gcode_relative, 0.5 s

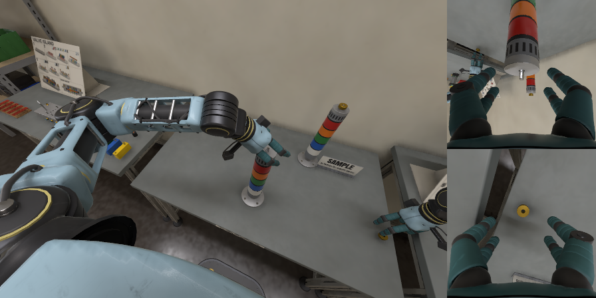R 515 -454 74, 1 0 -100, -46 89 -1, 80, tips 19 -48 131, 19 48 131, -19 48 131, -19 -48 131. L 458 33 343, 50 -47 -72, 68 74 -1, 80, tips 19 48 131, 19 -48 131, -19 -48 131, -19 48 131. Base. Camera 124 30 709, 57 26 -78, 41 -91 0

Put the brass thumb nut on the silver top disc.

T1 G91 G1 X0.0 Y0.0 Z0.0 A0.0 B0.0 C0.0 S79.9
T2 G91 G1 X-9.4 Y46.4 Z21.3 A0.1 B0.1 C-10.6 S80.0
